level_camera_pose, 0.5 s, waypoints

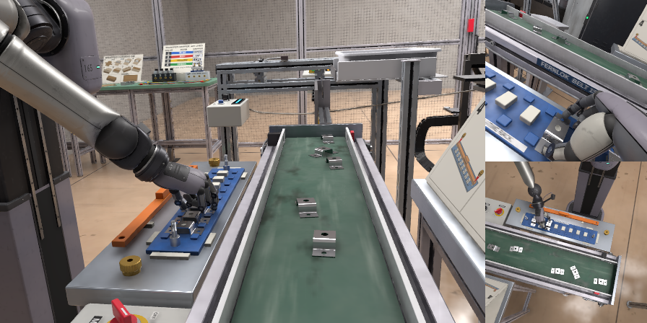R -97 276 721, 8 89 45, 99 0 -17, 29, tips 13 11 104, 13 68 105, 6 37 60, -8 34 54. Base. Camera 1138, -1 26 96, 100 5 0
R476569430508589545599500483029t500500500i500500500m500500500r500500500 B500500500

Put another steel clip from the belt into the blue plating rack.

R476566430508589545598500482026t499504500i500495500m500500502r500500502
